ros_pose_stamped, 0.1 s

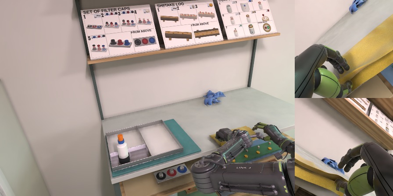R 546 -101 31, 86 8 -50, 50 4 87, 22, tips 15 30 123, 24 66 125, 6 67 124, -10 40 65, -21 39 59. L 550 107 19, 34 -5 -94, -93 15 -35, 21, tips 15 -31 123, 23 -66 125, 6 -67 124, -10 -41 65, -22 -39 59. Base. Camera -148 694 699, 88 -23 -41, -28 -95 -9
right_pose: {position: {x: 0.5458, y: -0.1014, z: 0.0313}, orientation: {x: 0.586, y: 0.638, z: 0.369, w: 0.336}}
right_gripper: {position: 0.0216}
right_thumb: {thumb_x: 0.0154, thumb_y: 0.0299, thumb_z: 0.1234}
right_index: {index_x: 0.0236, index_y: 0.0661, index_z: 0.1247}
right_middle: {middle_x: 0.0060, middle_y: 0.0668, middle_z: 0.1244}
right_ring: {ring_x: -0.0101, ring_y: 0.0404, ring_z: 0.0652}
right_little: {little_x: -0.0213, little_y: 0.0393, little_z: 0.0589}
left_pose: {position: {x: 0.5497, y: 0.1073, z: 0.0192}, orientation: {x: -0.640, y: 0.748, z: -0.134, w: 0.114}}
left_gripper: {position: 0.0208}
left_thumb: {thumb_x: 0.0153, thumb_y: -0.0308, thumb_z: 0.1231}
left_index: {index_x: 0.0233, index_y: -0.0663, index_z: 0.1245}
left_middle: {middle_x: 0.0065, middle_y: -0.0670, middle_z: 0.1241}
left_ring: {ring_x: -0.0098, ring_y: -0.0407, ring_z: 0.0654}
left_little: {little_x: -0.0216, little_y: -0.0391, little_z: 0.0590}
base: {forward: 0.0000, left: 0.0000, turn_left: 0.000}

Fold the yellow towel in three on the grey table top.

right_pose: {position: {x: 0.5463, y: -0.1014, z: 0.0285}, orientation: {x: 0.594, y: 0.647, z: 0.353, w: 0.323}}
right_gripper: {position: 0.0147}
right_thumb: {thumb_x: 0.0146, thumb_y: 0.0308, thumb_z: 0.1243}
right_index: {index_x: 0.0236, index_y: 0.0611, index_z: 0.1257}
right_middle: {middle_x: 0.0060, middle_y: 0.0591, middle_z: 0.1254}
right_ring: {ring_x: -0.0102, ring_y: 0.0405, ring_z: 0.0663}
right_little: {little_x: -0.0212, little_y: 0.0393, little_z: 0.0602}
left_pose: {position: {x: 0.5452, y: 0.1089, z: 0.0170}, orientation: {x: -0.640, y: 0.748, z: -0.134, w: 0.114}}
left_gripper: {position: 0.0140}
left_thumb: {thumb_x: 0.0146, thumb_y: -0.0303, thumb_z: 0.1242}
left_index: {index_x: 0.0233, index_y: -0.0583, index_z: 0.1255}
left_middle: {middle_x: 0.0065, middle_y: -0.0590, middle_z: 0.1251}
left_ring: {ring_x: -0.0099, ring_y: -0.0410, ring_z: 0.0658}
left_little: {little_x: -0.0215, little_y: -0.0391, little_z: 0.0600}
base: {forward: -0.0001, left: 0.0000, turn_left: 0.000}
